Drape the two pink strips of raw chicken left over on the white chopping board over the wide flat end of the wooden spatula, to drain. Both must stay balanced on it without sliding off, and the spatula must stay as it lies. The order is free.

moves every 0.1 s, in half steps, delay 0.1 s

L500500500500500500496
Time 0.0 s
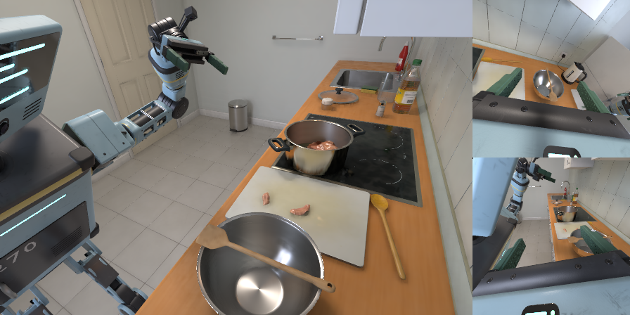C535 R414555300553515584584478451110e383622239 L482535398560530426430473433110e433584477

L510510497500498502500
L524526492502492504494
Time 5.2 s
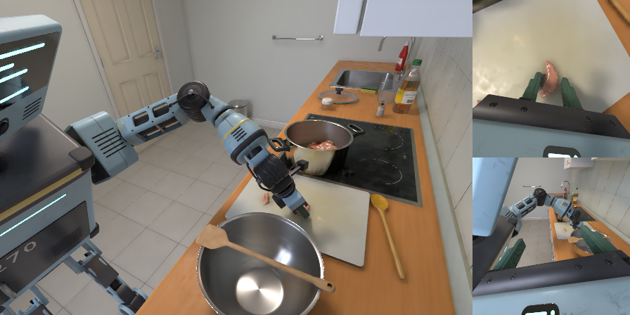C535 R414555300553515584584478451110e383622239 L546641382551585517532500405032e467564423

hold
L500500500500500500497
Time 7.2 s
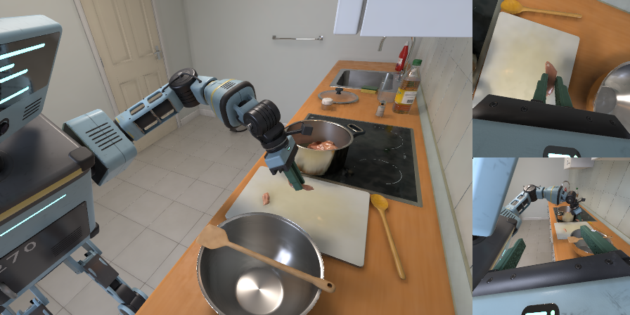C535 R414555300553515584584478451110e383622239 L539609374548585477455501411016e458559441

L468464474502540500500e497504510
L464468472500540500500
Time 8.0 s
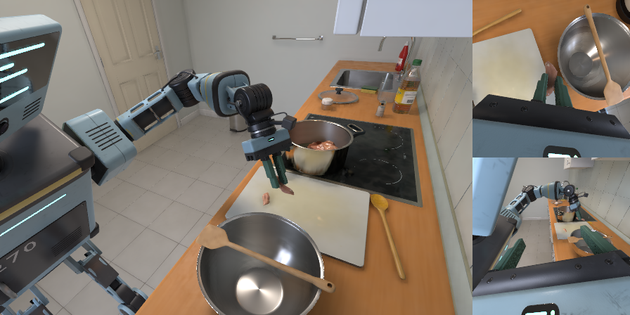C535 R414555300553515584584478451110e383622239 L522598362527586456413502451016e457560445

L454498469500538502500
L454500469500538502500
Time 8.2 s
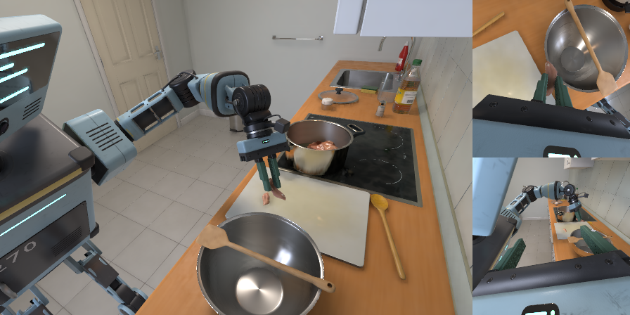C535 R414555300553515584584478451110e383622239 L517598359519586453407501464016e457560444

L452498467500540500500
L452498469500540500500e511508487
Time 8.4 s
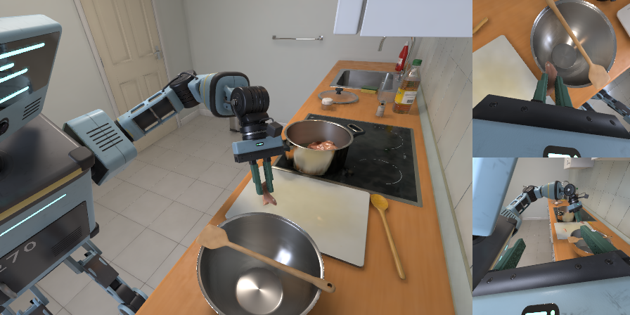C535 R414555300553515584584478451110e383622239 L512598355512586451402501478016e458561444

L454498469500540502500
L454500471500538502500
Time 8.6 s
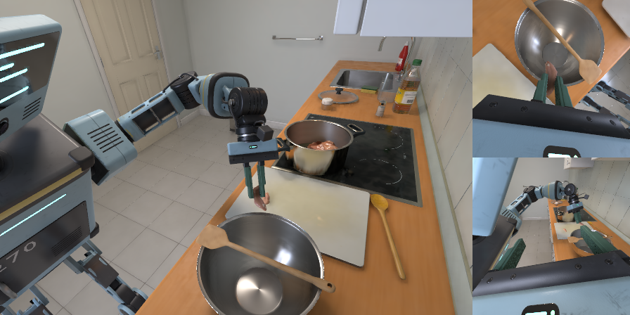C535 R414555300553515584584478451110e383622239 L507598352505586450400501493016e459561442

L454500471500538500500
L452500473500540500500
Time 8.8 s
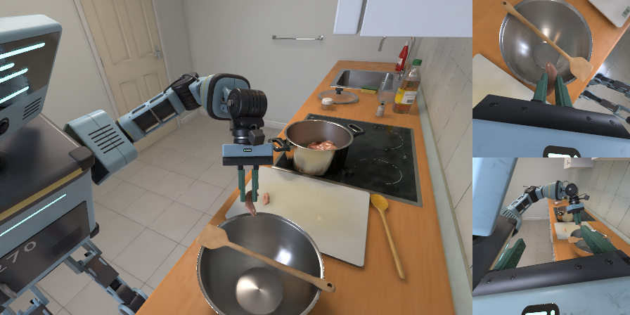C535 R414555300553515584584478451110e383622239 L502598349497586450400501507016e460561441

L454500473500540502500
L456502473500536502500
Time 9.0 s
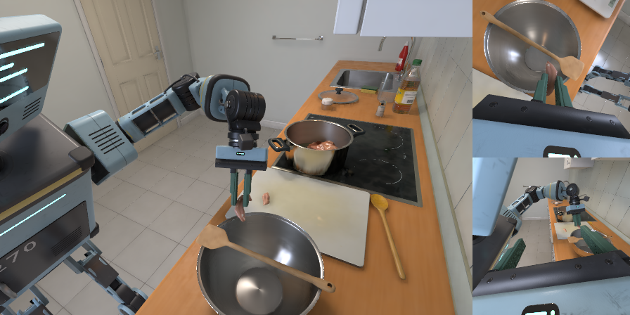C535 R414555300553515584584478451110e383622239 L497598346490586451403501522016e461561438

L458504475500532500500
L462506477500530500500
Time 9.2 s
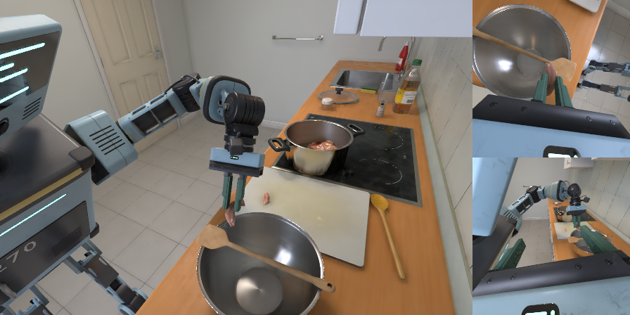C535 R414555300553515584584478451110e383622239 L492599343483587453406501535016e462561436

L464512478500522500500e511508481
L468522478500514500500
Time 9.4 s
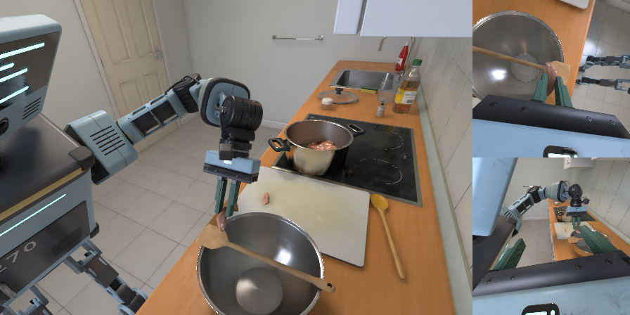C535 R414555300553515584584478451110e383622239 L488599340478587455410501544016e463561433

L479526485
L490522495
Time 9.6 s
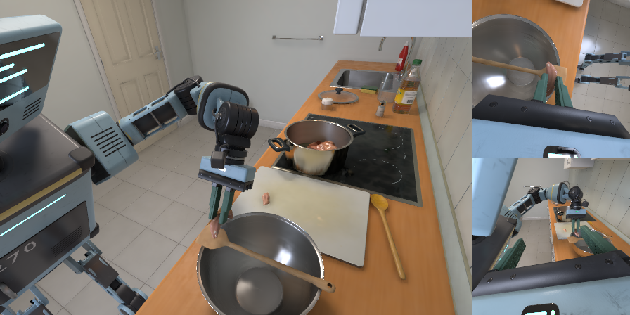C535 R414555300553515584584478451110e383622239 L485602338476587456412501548016e464562432

L498514500500500502500
hold
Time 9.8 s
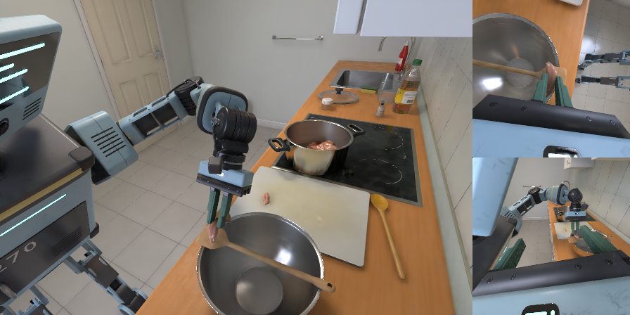C535 R414555300553515584584478451110e383622239 L484604338476587456412501548016e464563432

hold
hold
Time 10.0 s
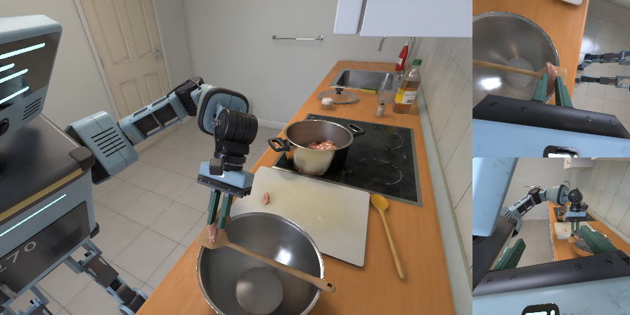C535 R414555300553515584584478451110e383622239 L484605338476586456412500548016e464563432

L503508492
L509518485500498500500
L511522485
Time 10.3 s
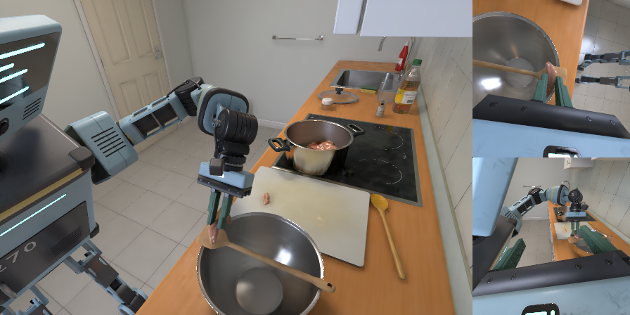C535 R414555300553515584584478451110e383622239 L484605337476586456412500548016e464563431

L509520487
L505518492
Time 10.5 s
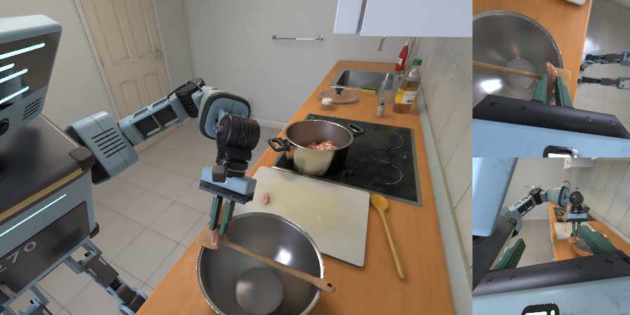C535 R414555300553515584584478451110e383622239 L486608335476587456412500548016e465564430

L502514496
L502510498
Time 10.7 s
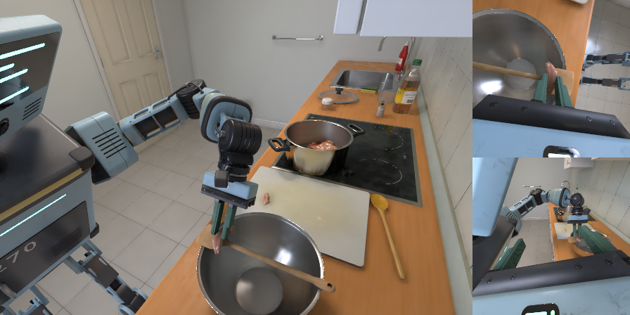C535 R414555300553515584584478451110e383622239 L486610334476587456412500548016e466564429

L500508498500500500516
hold
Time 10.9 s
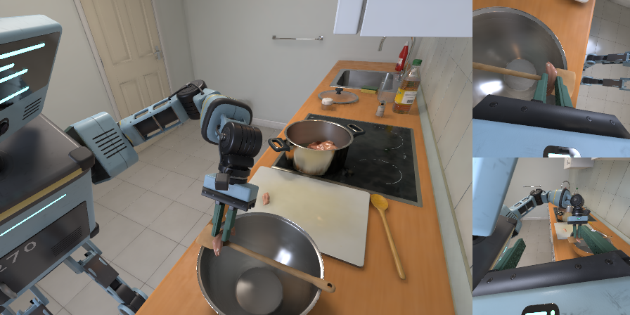C535 R414555300553515584584478451110e383622239 L486611334476587456412500548016e466565429

L500502500
hold
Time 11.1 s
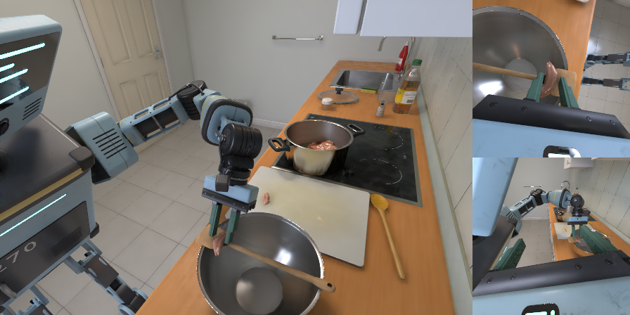C535 R414555300553515584584478451110e383622239 L486611334476587456412500548032e466565428

hold
hold
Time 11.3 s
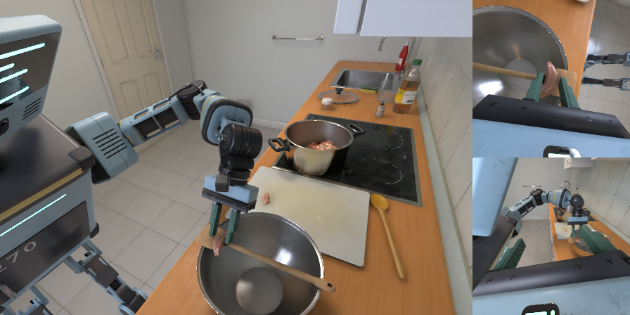C535 R414555300553515584584478451110e383622239 L486611334476587456412500548032e466565428

L500488504
L502476506
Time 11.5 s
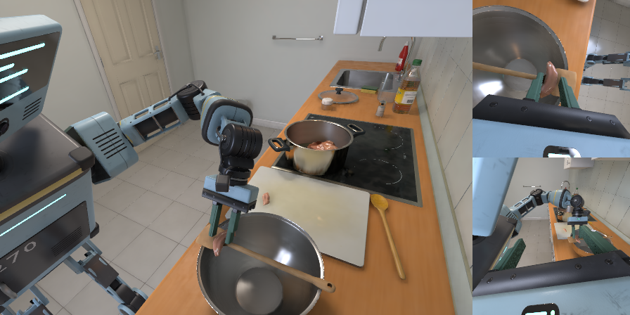C535 R414555300553515584584478451110e383622239 L486611334476587456412500548032e466565428

L507462514
L512456523500498500520
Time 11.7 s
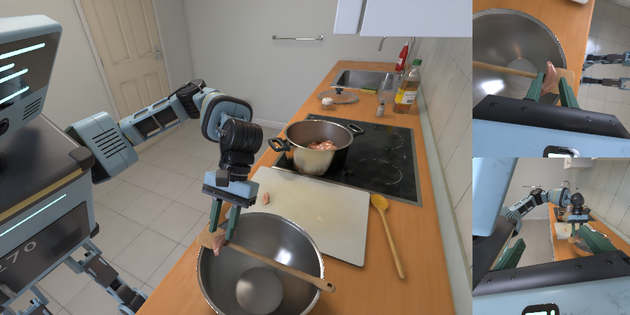C535 R414555300553515584584478451110e383622239 L487608335476587456412500548032e466564429

L523458546500494500500
L535468570500492500500e485506545
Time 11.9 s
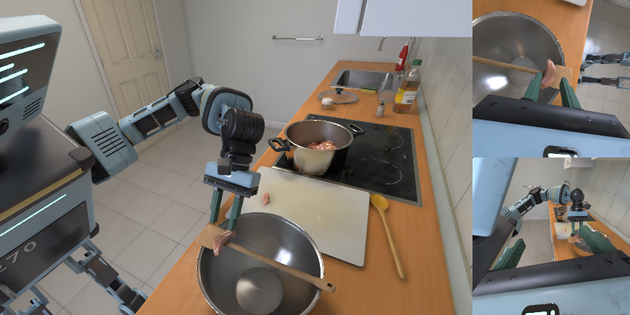C535 R414555300553515584584478451110e383622239 L488603338477587456412500547043e465562430

L542482587500490500500e484518555
L547492595500488500500
